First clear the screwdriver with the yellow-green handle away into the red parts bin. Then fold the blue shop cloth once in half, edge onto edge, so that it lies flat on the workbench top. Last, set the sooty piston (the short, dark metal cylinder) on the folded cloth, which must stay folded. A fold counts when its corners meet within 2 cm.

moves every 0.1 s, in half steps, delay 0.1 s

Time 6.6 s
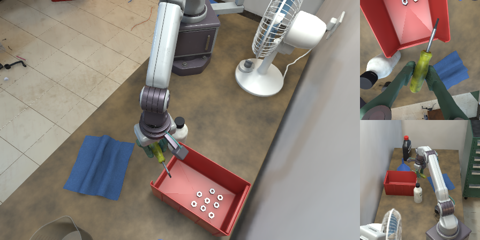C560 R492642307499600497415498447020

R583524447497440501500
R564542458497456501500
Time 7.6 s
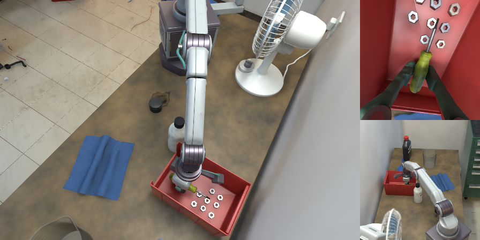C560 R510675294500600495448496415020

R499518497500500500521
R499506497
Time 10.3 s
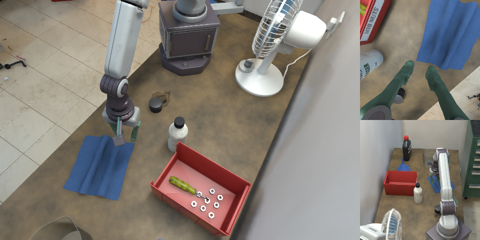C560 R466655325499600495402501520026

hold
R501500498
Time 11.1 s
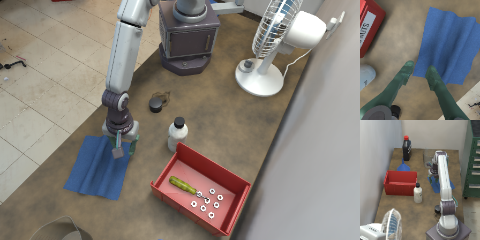C560 R464664316497599485402500519026

R489556455483500503500
R493550467489500502500
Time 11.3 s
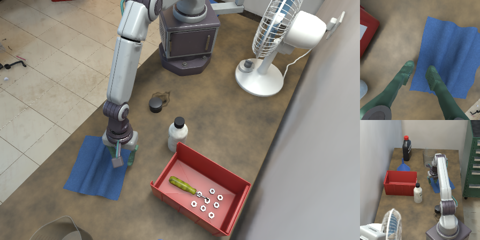C560 R463671310496598479402500519026

R495542482493500503500
R499532494
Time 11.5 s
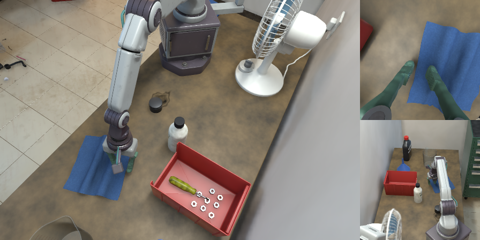C560 R462676307495597476402500519026

R500522500
R501514498498500499500
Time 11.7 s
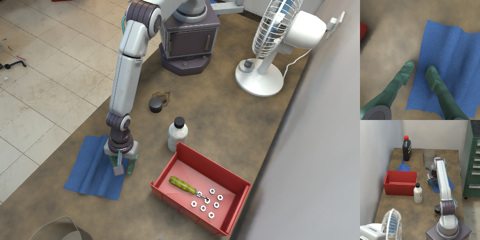C560 R462679307495597475402500519026

R500510500
R501510503501500498474
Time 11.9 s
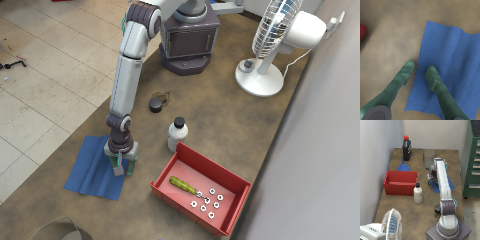C560 R462679306495596474402500519026

hold
hold
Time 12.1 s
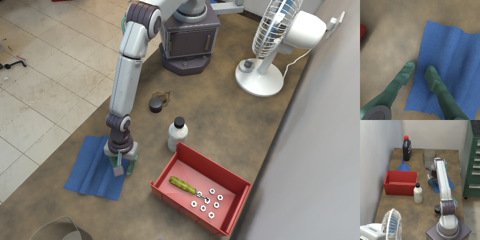C560 R462680306495596474402500519017

hold
hold
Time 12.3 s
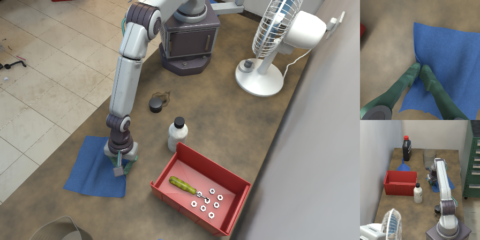C560 R462680306495597474402500519001

R507504500
R514500500
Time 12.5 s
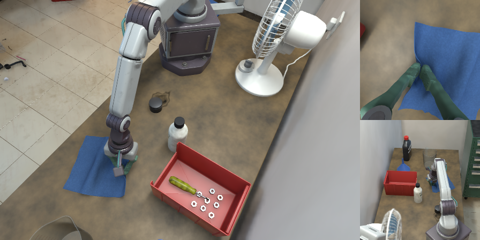C560 R462680306495597474402500519001

R526496500
R533488498
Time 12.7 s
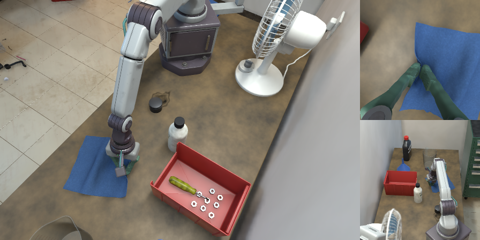C560 R464680306495597475402500519001

R532480495
R525476495
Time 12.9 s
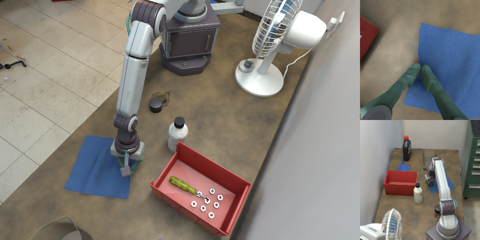C560 R468678306495597475402500519001

R516482498500498500500
R507486500
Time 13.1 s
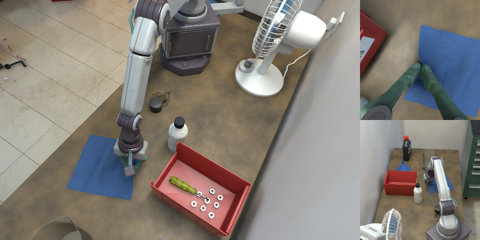C560 R470676306495597475402500519001

hold
R500498500
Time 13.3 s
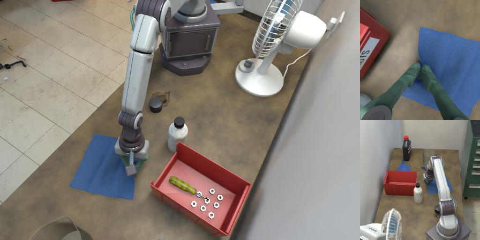C560 R471675306495597474402500518001

hold
hold
hold
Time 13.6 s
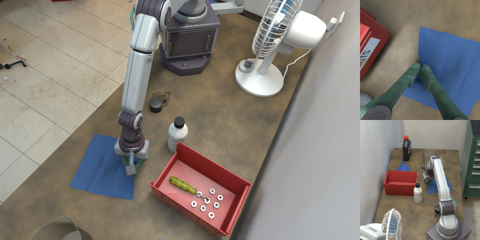C560 R471675306495597474402500518001

hold
hold
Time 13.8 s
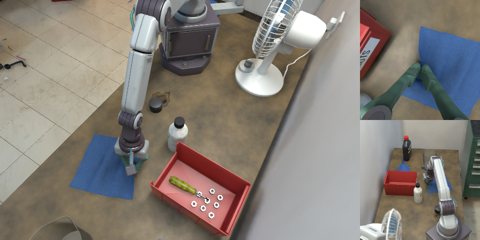C560 R471675306495597474402500518001

hold
hold
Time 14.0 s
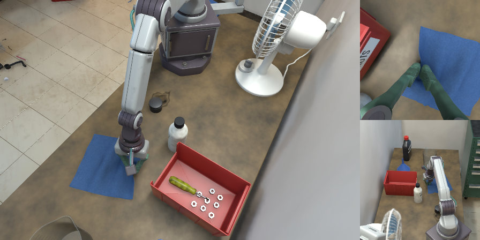C560 R470675306495597474402500518001

hold
hold
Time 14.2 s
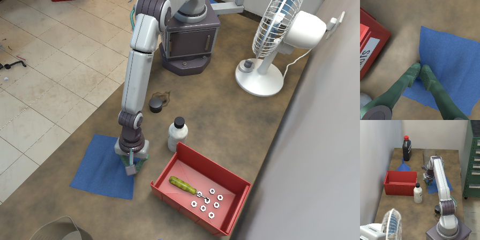C560 R470675306495597474402500518001

hold
hold
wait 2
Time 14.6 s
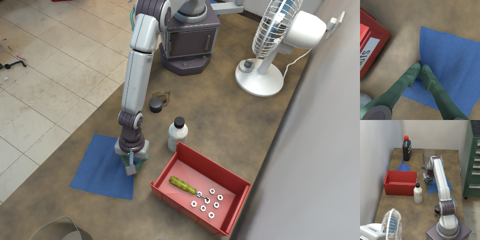C560 R470675306495597474402500518001

R492494502498502499500
R479486503498502496500
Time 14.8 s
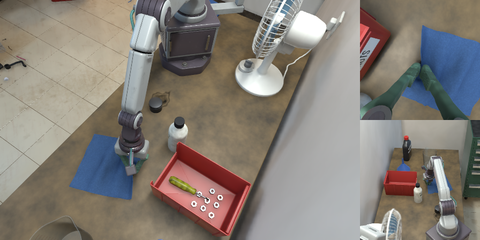C560 R470675306495597474402500518001

R461476508497502493500
R446472510494502491500
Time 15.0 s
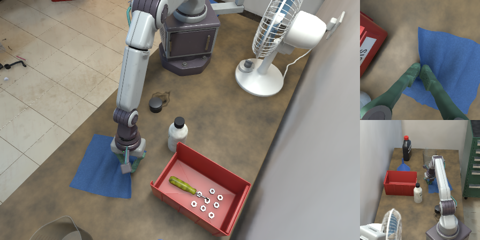C560 R467673306497596473402502519001

R433480514493504488500
R429492513492504487500
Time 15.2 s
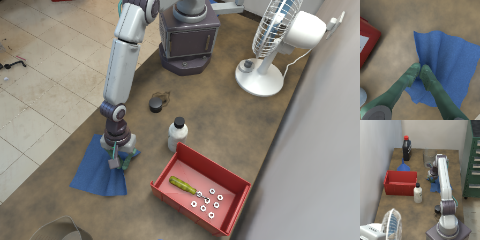C560 R463670307499596472402505520001

R430508516492504487500
R431520514493506488500
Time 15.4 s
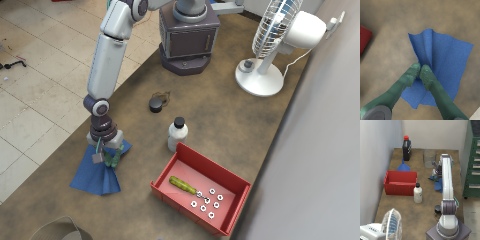C560 R453669309505595468403512521001

R437526511494504491500
R443526510496502492500
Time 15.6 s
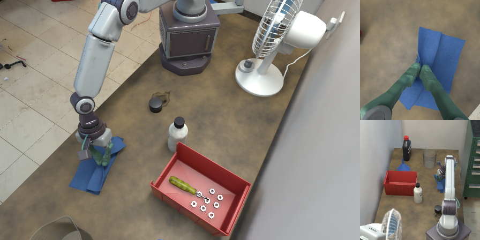C560 R446672310508594466404517523001

R450520510496502495500
R457514510
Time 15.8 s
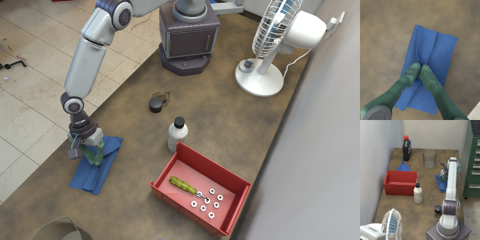C560 R440674311510593464405520523001

R470510506498502499500
R481506504501502498528
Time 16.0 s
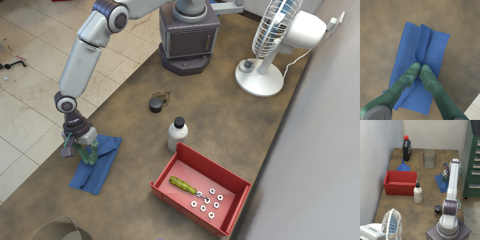C560 R436675312511592463405520523001

R489504502
hold
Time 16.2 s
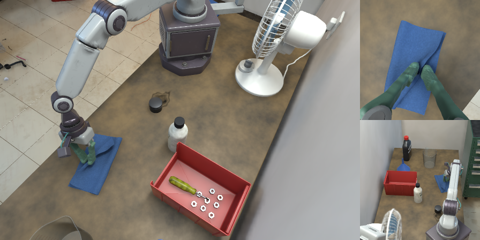C560 R434676313511592464405521524015

hold
hold
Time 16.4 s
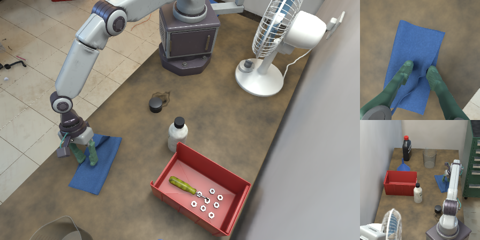C560 R433676313511592464405521524029

hold
hold
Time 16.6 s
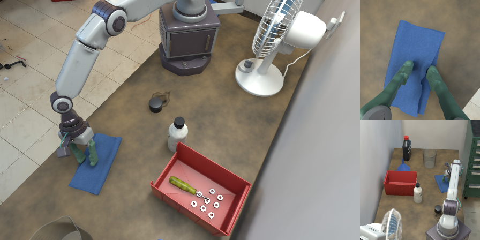C560 R434676313511592464405521524029

hold
hold
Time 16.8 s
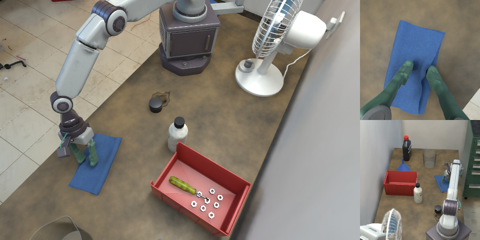C560 R434676313511592464405521524029

hold
hold
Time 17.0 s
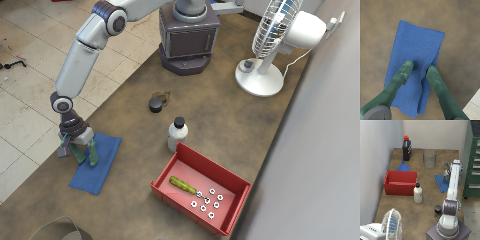C560 R434676313511592464405521524029

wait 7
R497492501
R496482502500500500503
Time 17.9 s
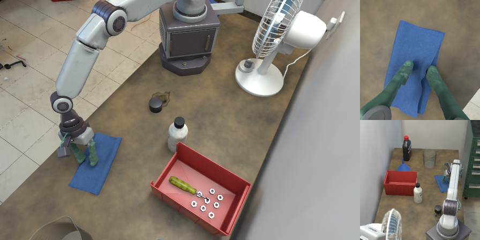C560 R434676313511592464405521524029

R496468509503500502500
R502458518512502503508
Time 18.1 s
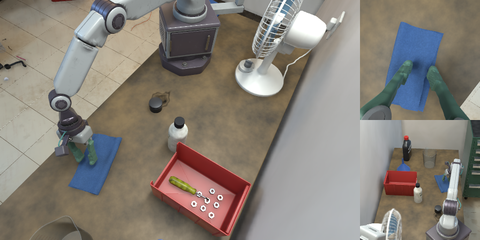C560 R433674313511593464405521524032

R518458534524504507500
R538464551535506509511
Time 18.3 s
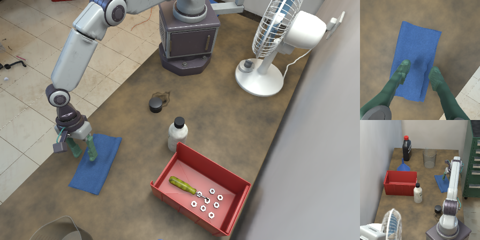C560 R434669316509595469405517526040

R556470568539506509500
R569476577537506510510
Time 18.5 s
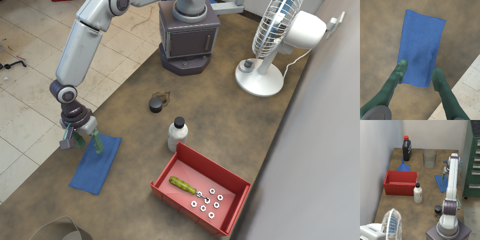C560 R439665322505598482405510531051

R574482580527506506500
R577484580517506504508
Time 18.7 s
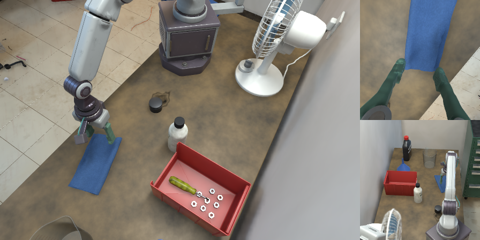C560 R446663330501600494406503533059

R580486582509504501500
R583488581504504501506
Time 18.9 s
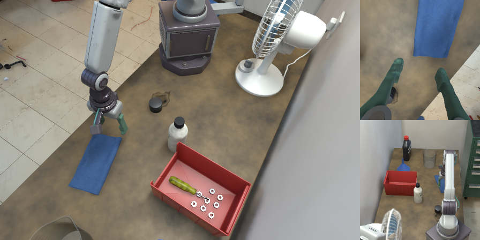C560 R455661339499600498407500536067

R585490582
R587492586501502498503
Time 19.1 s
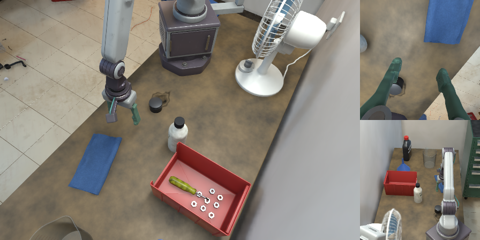C560 R463660348499600499407499537073

R585492585
R580494582502502497500
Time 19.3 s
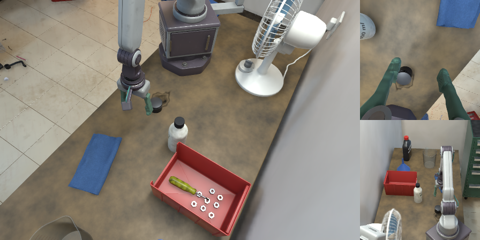C560 R473659357499600499407499538076

R563498564
R543500543
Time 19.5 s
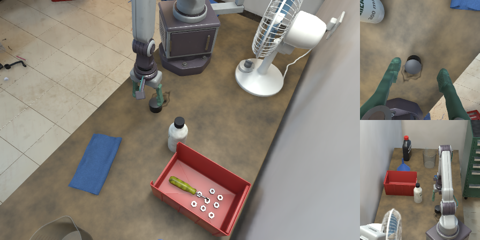C560 R481658365500600500408500538076

R522500522
R509500508
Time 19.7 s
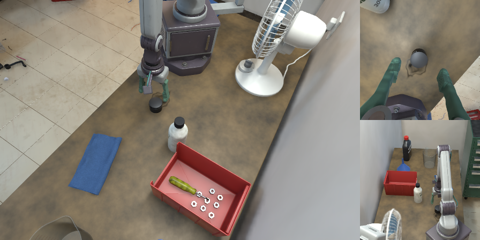C560 R485658369500600500408500538076

hold
R500500500500500500500
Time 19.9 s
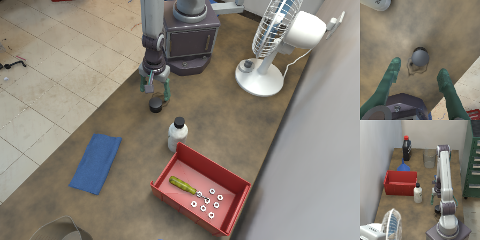C560 R485658369500600500408500538076

hold
hold
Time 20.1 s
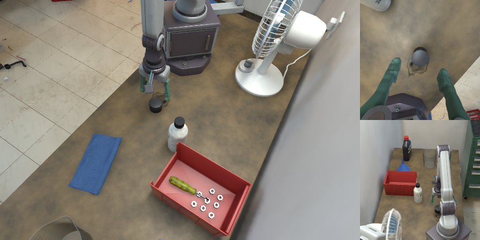C560 R485658369500600500408500538076

R500514500
R500530500500500500495
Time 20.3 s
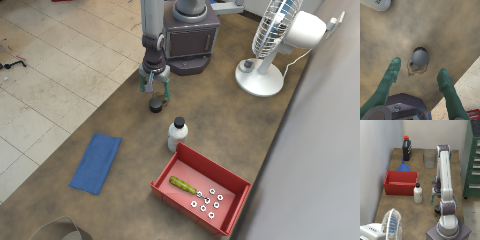C560 R485659369500600500408500538076

R499550502
R499564502500500500497
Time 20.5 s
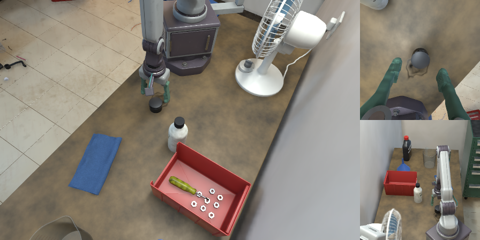C560 R485663369500600500408500538071

R502562501
R500552500
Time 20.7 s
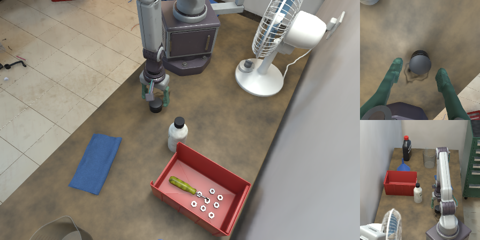C560 R485670370500600500408500538070

R500536500
R500522500
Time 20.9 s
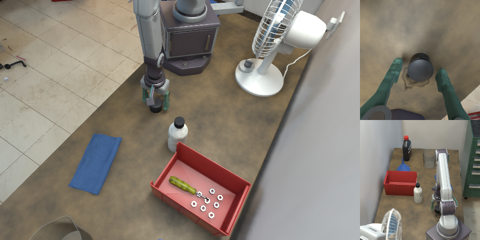C560 R485675370500600500408500538070

hold
R500502500
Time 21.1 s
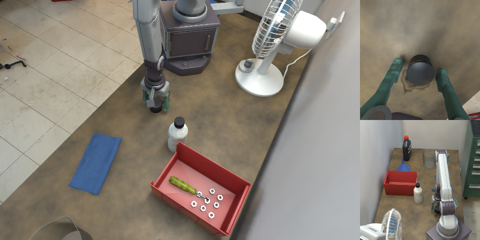C560 R485677370500600500408500538070

hold
R500500500500500500460
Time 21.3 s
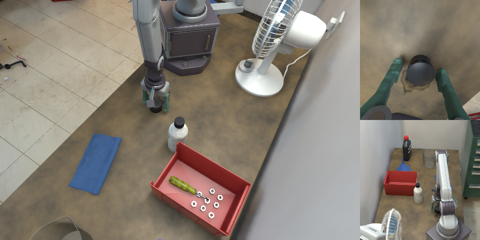C560 R485677370500600500408500538070

R500500500500500500460
R500500500500500500460
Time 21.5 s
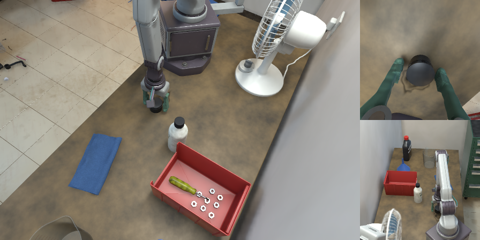C560 R485677370500600500408500538058

R500500500500500500460
R500500500500500500490
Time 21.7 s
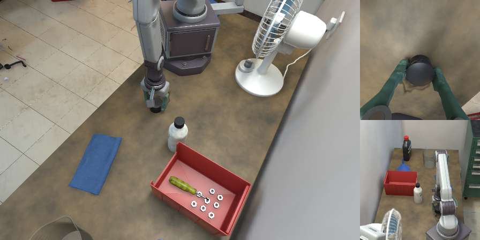C560 R485677370500600500408500538047

R500500500500500500490
R500494500500500500490
R500484500
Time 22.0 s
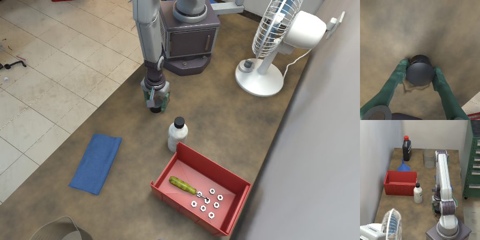C560 R485677370500600500408500538047

R500466500
R500450500
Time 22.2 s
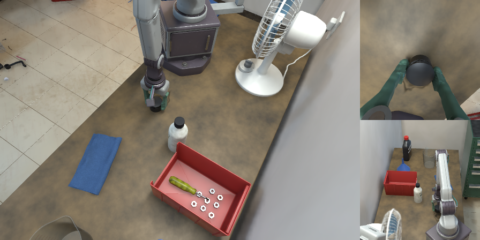C560 R485675370500600500408500538047

R500448500
R500460500
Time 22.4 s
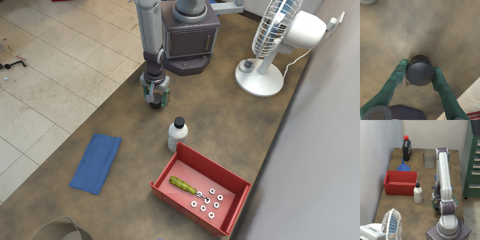C560 R485669370500600500408500538047

R500478500
hold
